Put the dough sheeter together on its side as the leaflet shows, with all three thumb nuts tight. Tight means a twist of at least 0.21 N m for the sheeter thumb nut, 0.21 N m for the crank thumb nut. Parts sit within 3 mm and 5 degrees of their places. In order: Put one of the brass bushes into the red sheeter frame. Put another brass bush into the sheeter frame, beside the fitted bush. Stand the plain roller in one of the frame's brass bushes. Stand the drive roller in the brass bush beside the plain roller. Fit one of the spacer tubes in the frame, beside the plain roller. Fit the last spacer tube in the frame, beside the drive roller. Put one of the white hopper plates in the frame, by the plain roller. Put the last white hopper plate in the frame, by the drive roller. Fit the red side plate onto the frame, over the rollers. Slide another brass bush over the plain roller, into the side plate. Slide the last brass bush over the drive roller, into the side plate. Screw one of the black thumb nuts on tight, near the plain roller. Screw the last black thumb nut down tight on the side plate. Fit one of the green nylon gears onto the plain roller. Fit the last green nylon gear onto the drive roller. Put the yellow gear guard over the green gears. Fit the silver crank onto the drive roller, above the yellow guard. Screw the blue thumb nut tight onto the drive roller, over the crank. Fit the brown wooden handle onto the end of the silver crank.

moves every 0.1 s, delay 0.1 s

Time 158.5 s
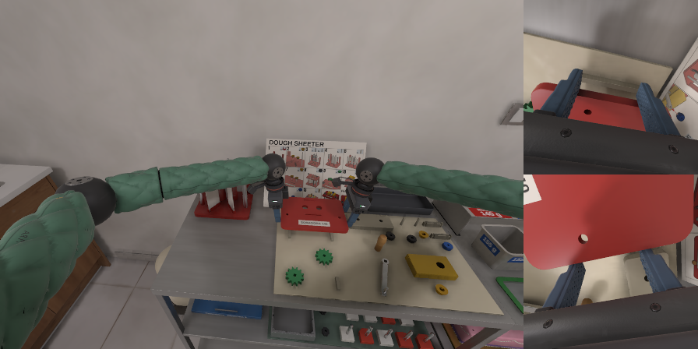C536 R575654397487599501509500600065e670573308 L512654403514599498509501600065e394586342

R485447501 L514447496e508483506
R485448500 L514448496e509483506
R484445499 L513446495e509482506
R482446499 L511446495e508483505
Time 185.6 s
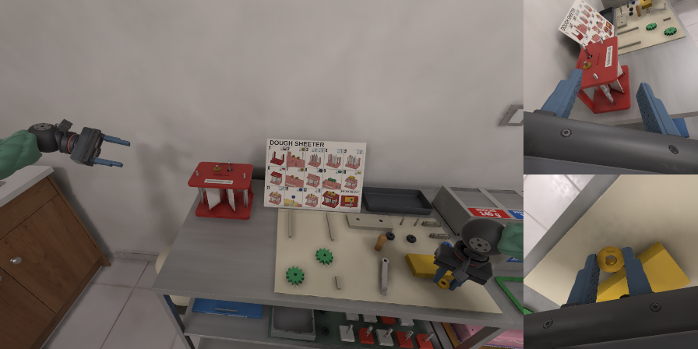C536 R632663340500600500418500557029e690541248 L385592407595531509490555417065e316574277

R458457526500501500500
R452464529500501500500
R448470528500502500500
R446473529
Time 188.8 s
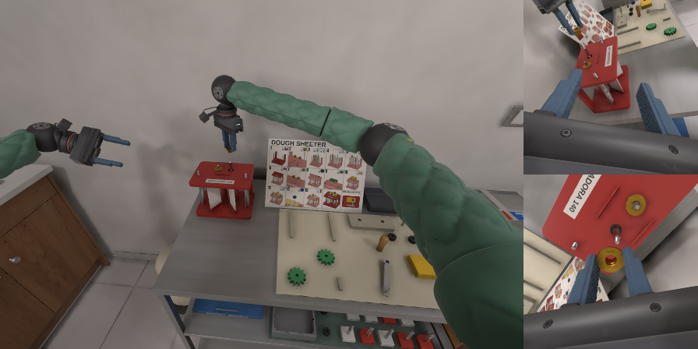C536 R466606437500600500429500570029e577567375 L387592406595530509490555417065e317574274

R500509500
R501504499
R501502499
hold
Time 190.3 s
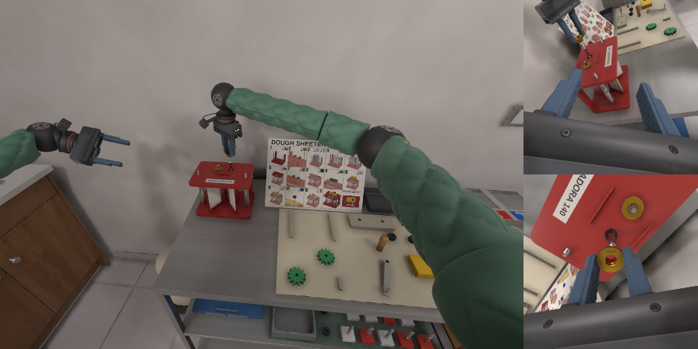C536 R465611439500600501429500570029e576569375 L387592406595530509490555417065e317574274

R501499500
R501501500
R501503499
R501504499
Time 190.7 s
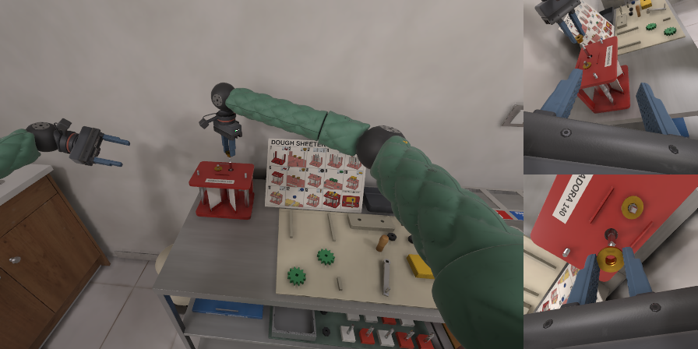C536 R465612439500600500430500571029e575569375 L387592406595530509490555417065e317574275

R501504499
R501504499
R501504498
R501503498
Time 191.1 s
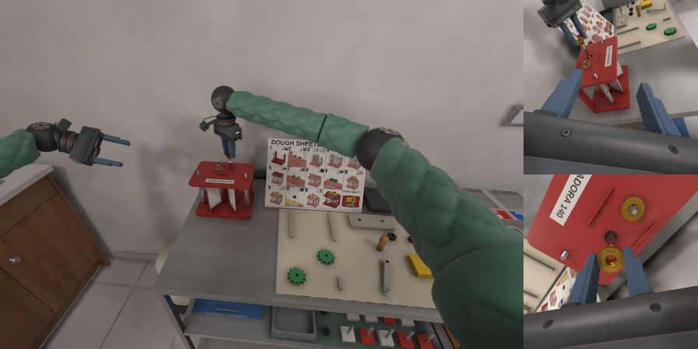C536 R465614439500600500430500571029e575570374 L387592406595530509490555417065e317574274

R502504499
R502504499
R502504499
R501504499
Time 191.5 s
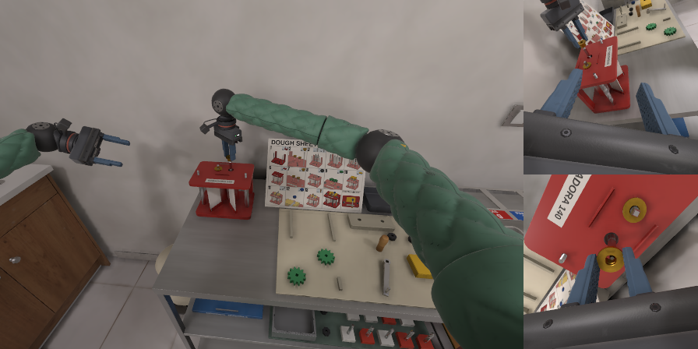C536 R465616439500600500430500571029e575571374 L387592406595530509490555417065e317574274

R501505499
R501505499
R501504499
R501504499
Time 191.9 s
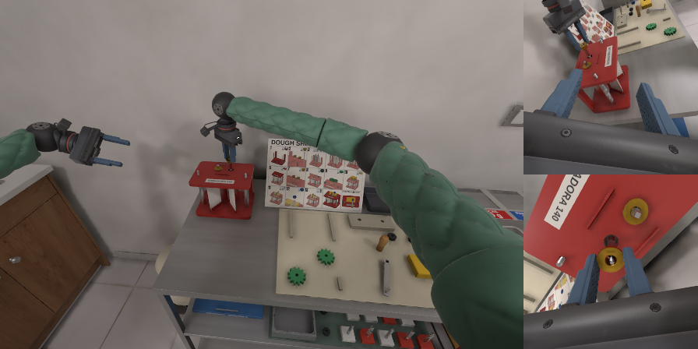C536 R465619439500600501430500571029e575573374 L387592406595530509490555417065e317574274

R501504498
R501504498
R501504499
R501503499
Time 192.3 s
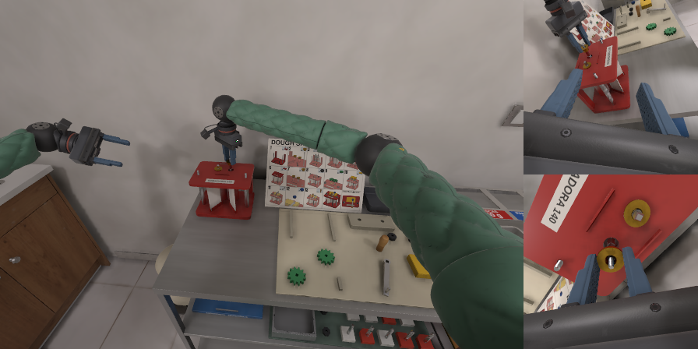C536 R465621439500600501430500571029e575574374 L387592406595530509490555417065e317574274

R501503499
R502504499
R502505499
R501504499
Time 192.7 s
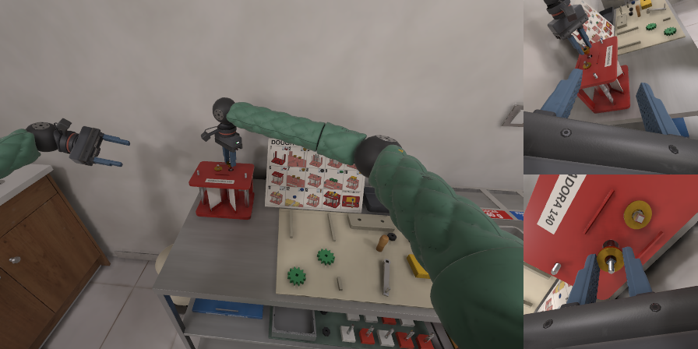C536 R465624439500600500430500571029e575575374 L387592406595530509490555417065e317574274

R501504498
R501504498
R502505499
R501504499
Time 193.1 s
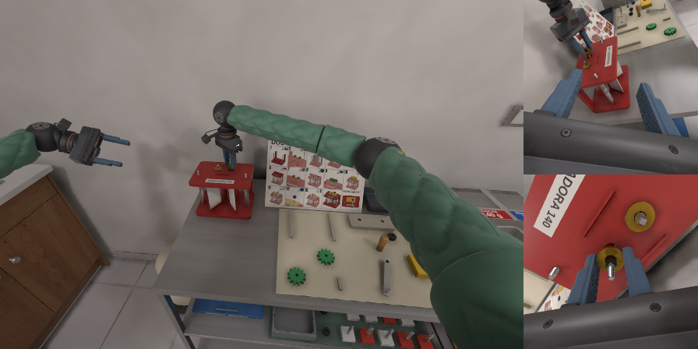C536 R465626439500600500430500571029e575577374 L387592406595530509490555417065e317574274

R501504499
R501504499
R501504499
R501504499
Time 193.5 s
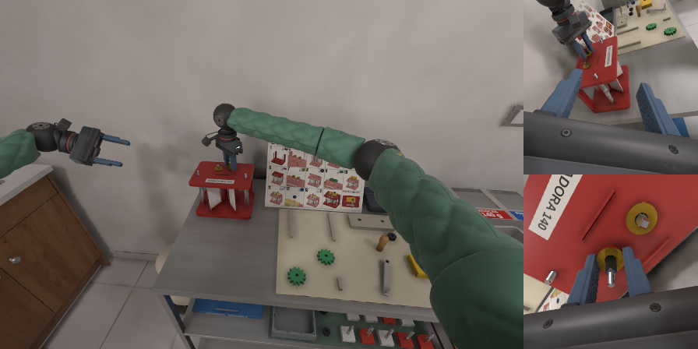C536 R465629439500600501430500571029e575578373 L387592406595530509490555417065e317574274

R501504499
R502504498
hold
R501498499
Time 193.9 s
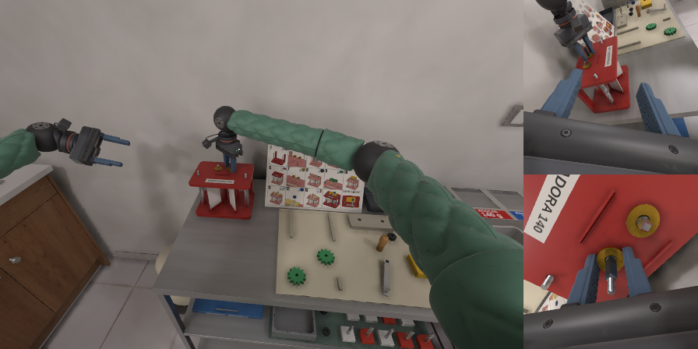C536 R465631439500600501430500571029e575579373 L387592406595530509490555417065e317574275

hold
hold
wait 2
R502498499500500500514
R502498499500500500512
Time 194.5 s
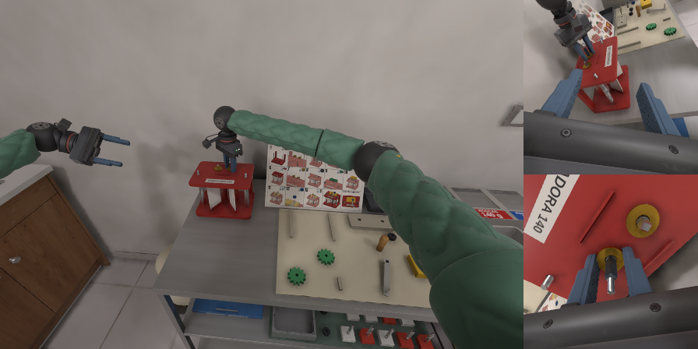C536 R465630439500600500430500571029e575579373 L387592406595530509490555417065e317574274

hold
hold
R501499499
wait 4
Re490497502
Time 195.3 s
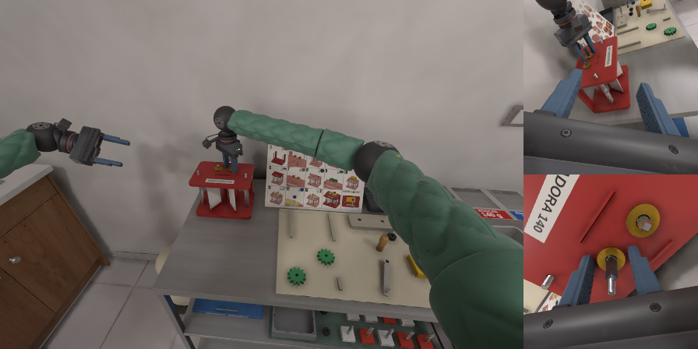C536 R465630439500600500430500571041e575579373 L387592406595530509490555417065e317574275

Re492486503
Re493477504
Re490475505
Re490475504
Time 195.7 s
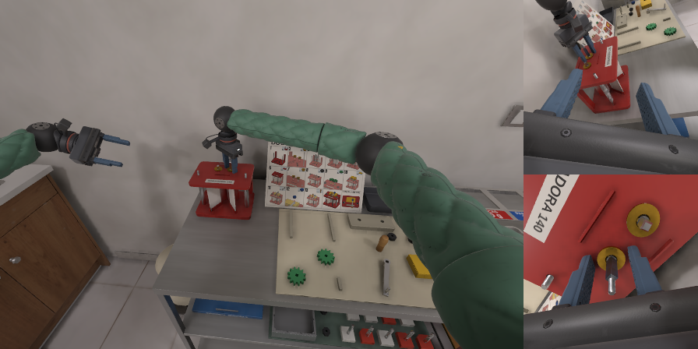C536 R465631439500600500430500571041e576573374 L387592406595530509490555417065e317574275

Re488474504
Re488475503
hold
Re490497501
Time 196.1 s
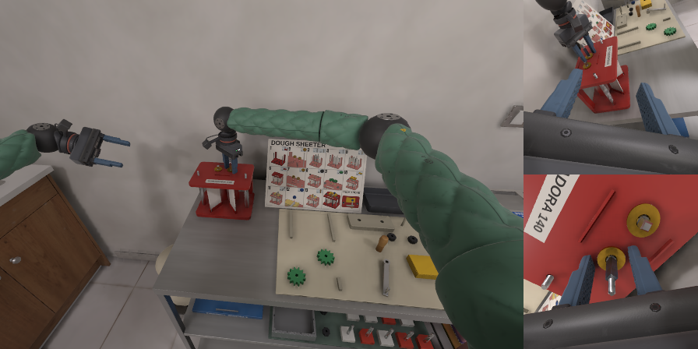C536 R465631439500600500430500571041e575561375 L387593406595530509490555417065e317574275

hold
hold
hold
R501496499
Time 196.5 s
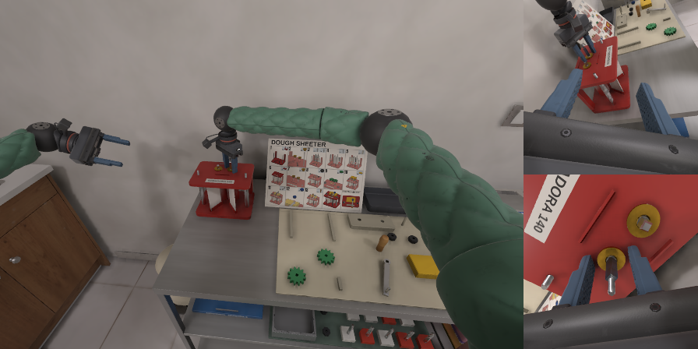C536 R465631439500600500430500571041e575558375 L387592406595530509490555417065e317574275

R501486498
R501473498
R502456499e492484501 Le506504511
R506446498500500500509e496479500
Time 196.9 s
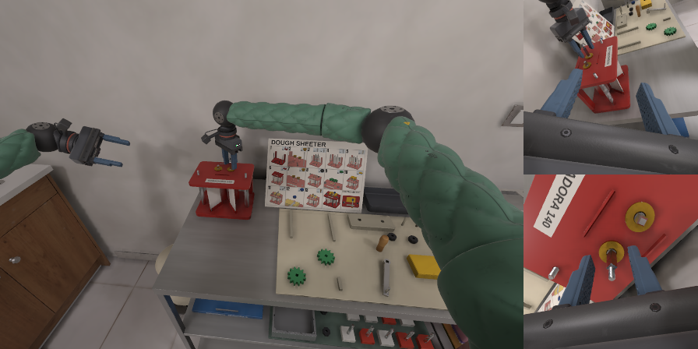C536 R465624439500600500430500571041e576556375 L387592406595530509490555417065e317574274

R519446493500499500500e511478497
R536452487500498500500e527482494
R552466482500497500500e542488490
R561483479499496500500e549499487
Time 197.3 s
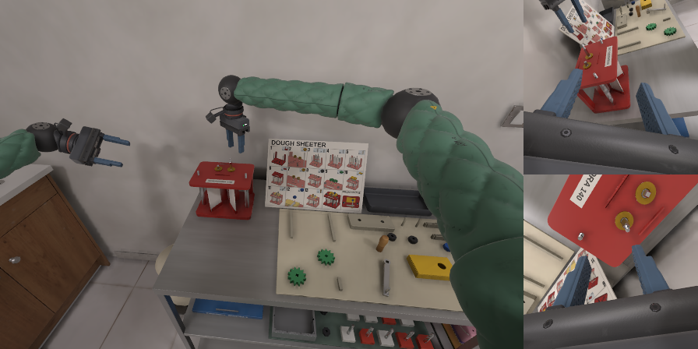C536 R475603435500600501428499570050e585545374 L387592406595530509490555417065e318573275

R564496480499496500500e550505485
R565507479499496500500e551508482 L501499499
R563515479499496500500e549512480
R565518479500496500500e551513476
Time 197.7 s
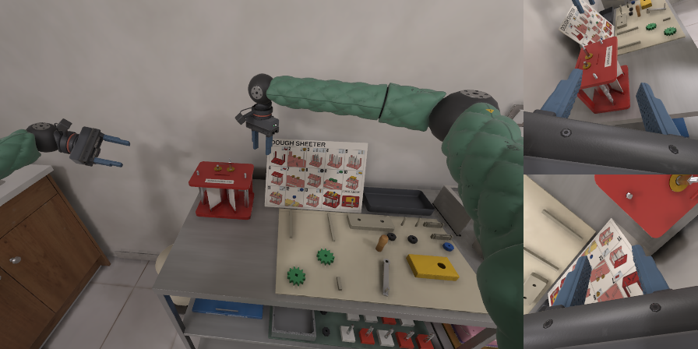C536 R500603427500600501424499565050e608545366 L386592406595531509490555417065e316574275

R566520478500495500500e551514473
R563519477499496500500e547513472
R562519477499496500500e542512472
R561521477500496499500e542513469
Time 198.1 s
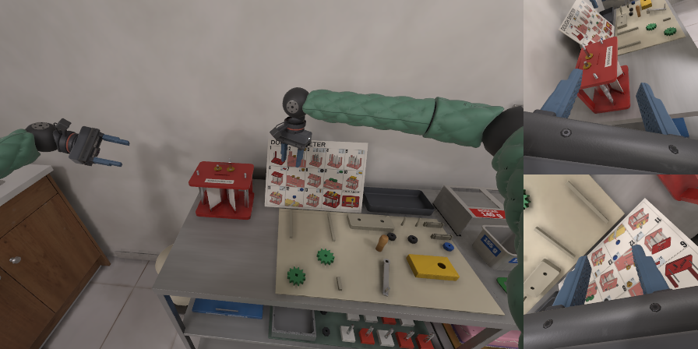C536 R526611419499600501421499561050e632549353 L386592406595530509490555417065e316574275

R560522479500496499500e538513469
R561523479499496500500e539511465
R561524480499496500500e536511465
R564524479500496500500e535512461
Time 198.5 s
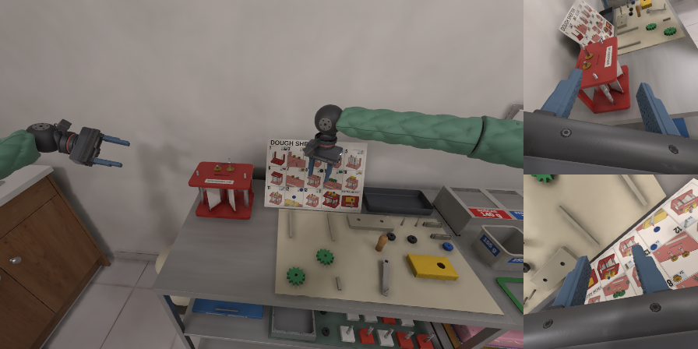C536 R550621410500600500417499556050e651553338 L386592406595530509490555417065e316574275

R564523479500496500500e533510460
R563524478500496500500e530509460
R559524480500497500500e525507463
R561525480500497500500e524505462
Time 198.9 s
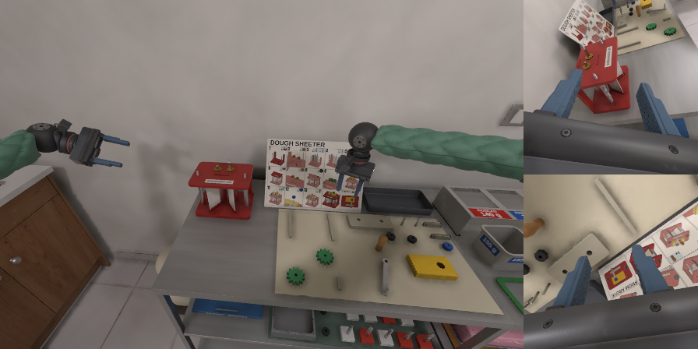C536 R576631402499600501414499551050e667556319 L386592406595531509490555417065e316574275

R558525482500496500500
R556527482500496499500
R554531481500496499500
R550536481500497500500
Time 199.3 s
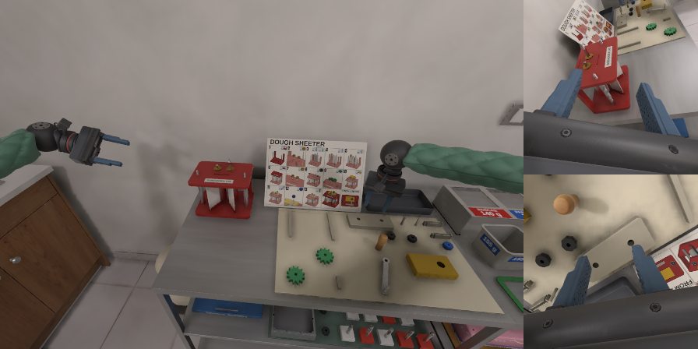C536 R600642395500600500411500546050e678558300 L386591407595531509490555417065e316574276

R543540484500497500500
R534540488
R523533492
R512523495
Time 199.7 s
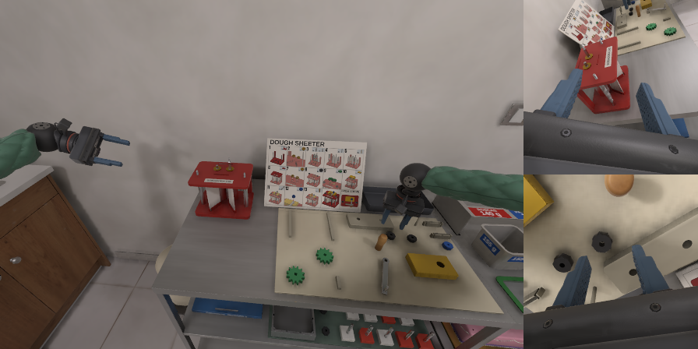C536 R617659390499600500410499543050e682560290 L386591407595531509490555417065e316574276

R504514497500499499500
R500508498
R499503498
R500501498
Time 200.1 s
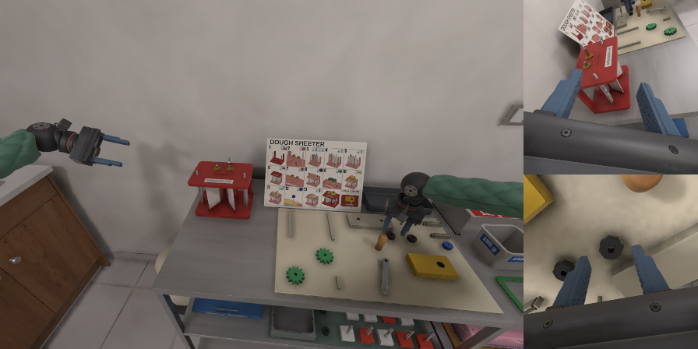C536 R619665389500600500409500542050e682561290 L386592407595531509490555417065e316574276

hold
hold
hold
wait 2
R497498498
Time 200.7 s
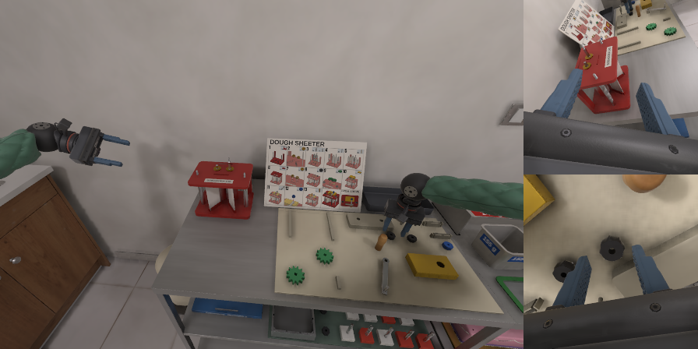C536 R620666389500600500409500542050e682561290 L386592407595531509490555417065e316574276

R496498498
R497498499
hold
hold
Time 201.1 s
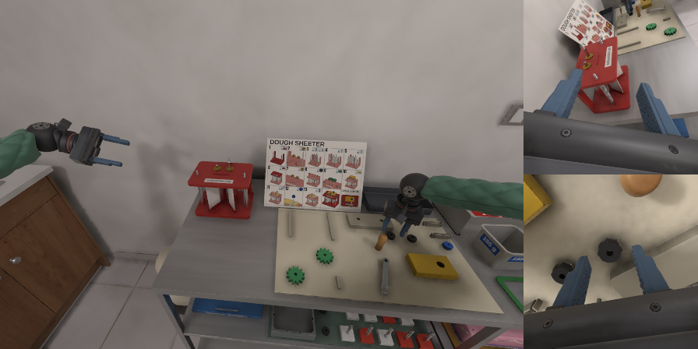C536 R619666389500600500409500542050e682561290 L386592407595531509490555417065e316574276

hold
R500502499
R500509498
R500513498501500500500
R499513499
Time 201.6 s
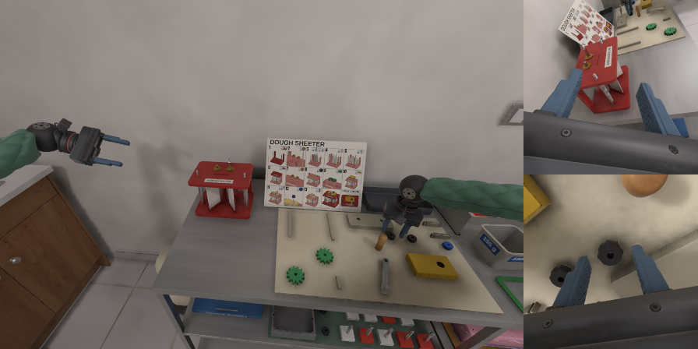C536 R619669389500600500409500542050e682561291 L386592407595531509490555417065e316574276

R500508499
R500503499500500500460
R500499499500500500460
R499498499500500500460
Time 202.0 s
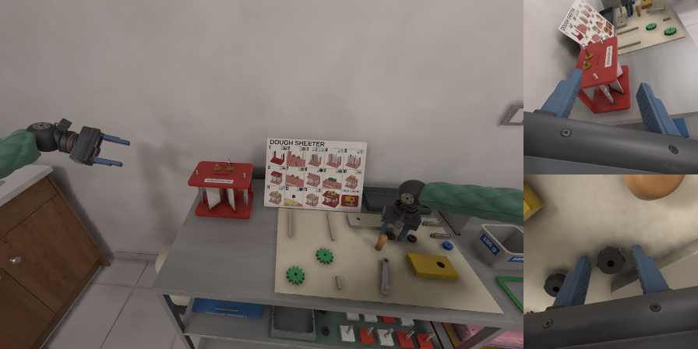C536 R619672389500600500409500542050e681562292 L386592407595531509490555417065e316574276

R499498499500500500460
R499498499500500500490
R500498499501500500490
R500498499501500500490
hold
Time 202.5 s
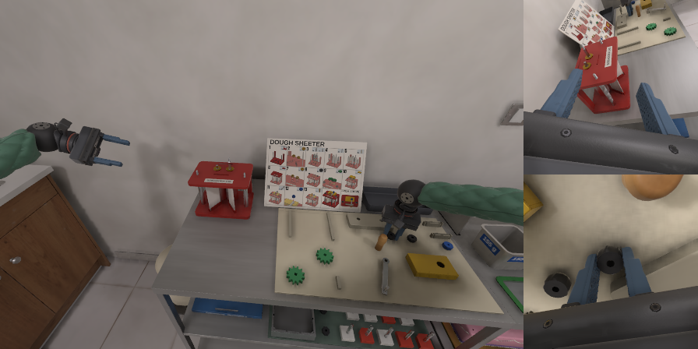C536 R619672389500600501409499542028e681562292 L386592407595531509490555417065e316574276

hold
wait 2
R499487498
R496473498
R487457501
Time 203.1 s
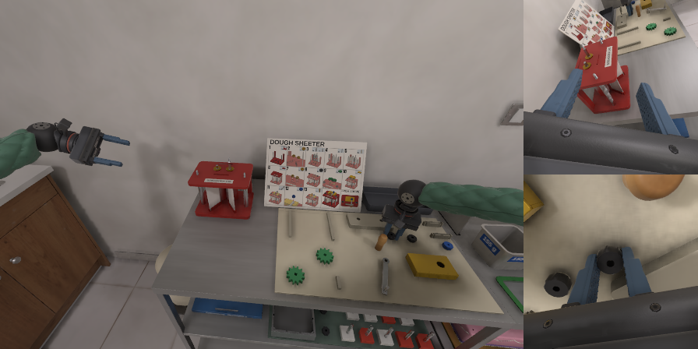C536 R619671389500600501409499542028e681562291 L386592407595531509490555417065e316574276

R475449504
R461447508499499500500
R450454510499498500500e486496535
R442463513
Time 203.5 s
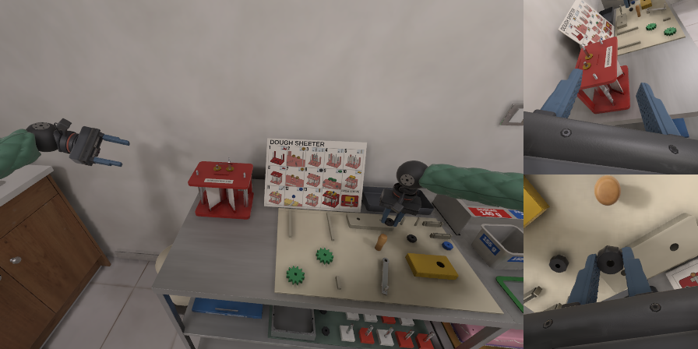C536 R610652391500600501409499542028e681560292 L385591407595531509490555417065e316574277

R439468515500498500500
R437475513
R437476512500498500500
R437479512e467498553
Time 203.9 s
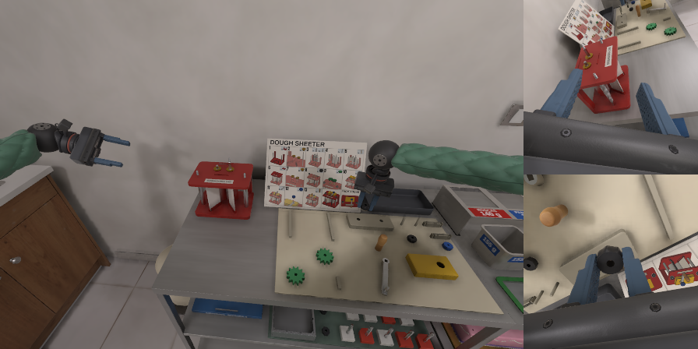C536 R585640396500600500408500540028e674559308 L386592407595531509490555417065e316574276

R436479513500498500500
R437481513
R435481513500498501500
R437481513e455498549
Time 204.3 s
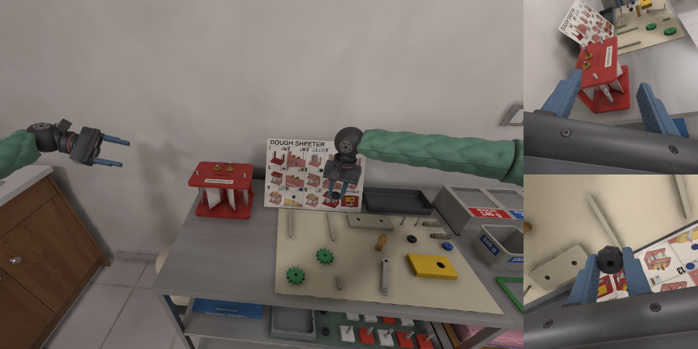C536 R559632402500600500407500537028e661559328 L386592406595531509490555417065e316574276

R436480512500498500500e451495549
R436481512e447494548
R434483514501498500500
R434482516501498501500
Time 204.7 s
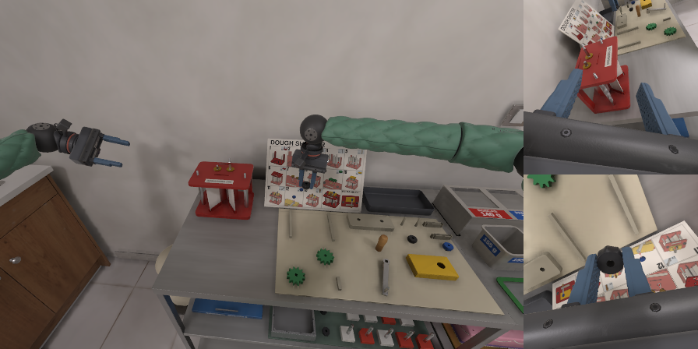C536 R533624407500600500406500535028e643556345 L386592406595531509490555417065e316574275

R436482515500498501500
R439482513500498500500e440496536
R438482513e437492533
R437482512501499500500
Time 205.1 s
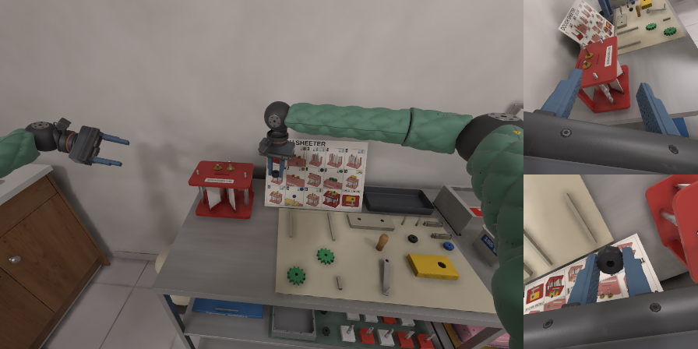C536 R506617414500600499405500532028e621554360 L386592406595530509490555417065e317574275

R436484512500498501500
R436485514e431497524
R435487517501498500500
R434489517501498500500
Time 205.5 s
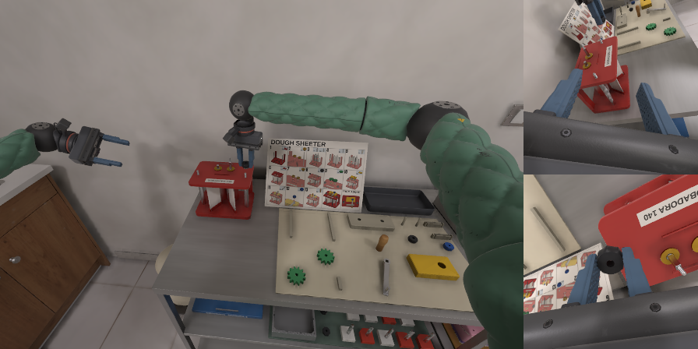C536 R479611419500600499405500530028e597551371 L386592406595530509490555417065e317574275

R435493515
R438502514501498501500e426507510
R443511513e429510506
R454517510e438514503
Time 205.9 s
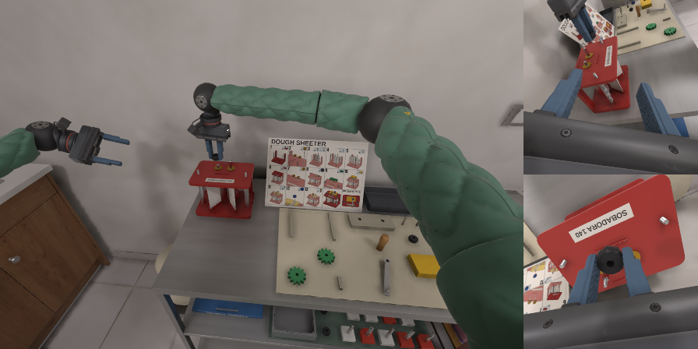C536 R452609426500600499404500528028e569550376 L387592406595530509490555417065e317574274

R468522506501499500500e452517500
R481521504
R489519503
R495513502500500501500
